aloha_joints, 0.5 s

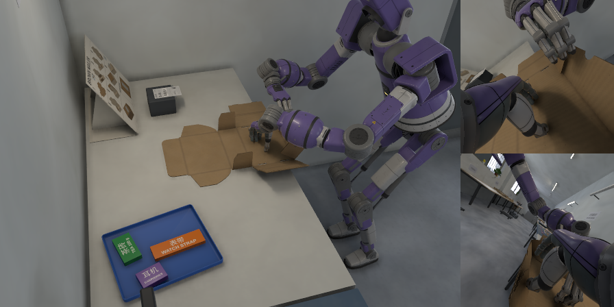R joints 47 24 -11 107 89 -87 -57, 429 -59 73, 0 47 -88, 0 88 47, 53, tips 15 13 124, 21 81 126, 4 82 125, -12 83 122. L joints 89 24 -65 78 85 -67 -45, 542 3 17, 0 1 -100, -6 100 1, 56, tips 15 -15 124, 21 -90 125, 4 -83 125, -12 -86 122. Torso joints 384. Base. Camera 1015 1231 1063, -21 -74 -64, -96 27 0
[1.550, 0.427, -1.128, 1.367, 1.484, -1.166, -0.782, 0.59, 0.015, -0.015, 0.124, 0.021, -0.090, 0.125, 0.004, -0.083, 0.125, -0.012, -0.086, 0.122, 0.829, 0.421, -0.190, 1.875, 1.557, -1.512, -0.987, 0.55, 0.015, 0.013, 0.124, 0.021, 0.081, 0.126, 0.004, 0.082, 0.125, -0.012, 0.083, 0.122, 0.384, 0.000, 0.000, 0.000]

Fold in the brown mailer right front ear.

[1.549, 0.423, -1.141, 1.354, 1.471, -1.173, -0.780, 0.66, 0.015, -0.007, 0.124, 0.021, -0.080, 0.126, 0.003, -0.090, 0.126, -0.012, -0.087, 0.122, 0.854, 0.455, -0.140, 1.949, 1.599, -1.523, -0.880, 0.57, 0.017, 0.011, 0.124, 0.021, 0.081, 0.126, 0.004, 0.082, 0.125, -0.012, 0.082, 0.122, 0.384, 0.000, 0.000, 0.000]
